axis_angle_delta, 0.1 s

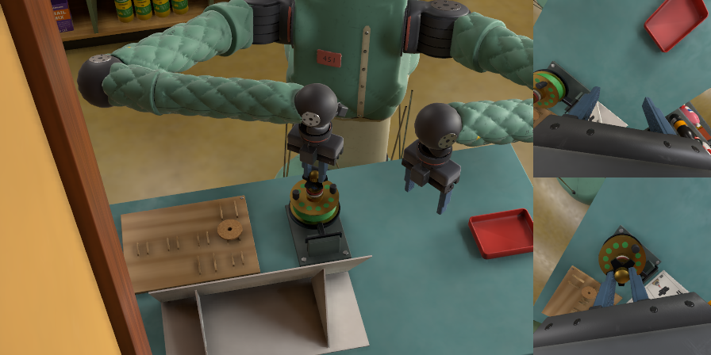R 624 -26 168, 0 0 -100, 32 95 0, 24. L 689 214 203, 0 0 -100, 62 79 0, 75. Camera 1808 104 1514, -65 -13 -75, -16 99 -4

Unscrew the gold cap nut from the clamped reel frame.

right position: 0.0 0.1 0.0; rotation: 0.00 0.00 1.00 24.5; gripper: 0.0
left position: 0.0 0.0 0.0; rotation: 0.64 -0.32 0.70 0.1
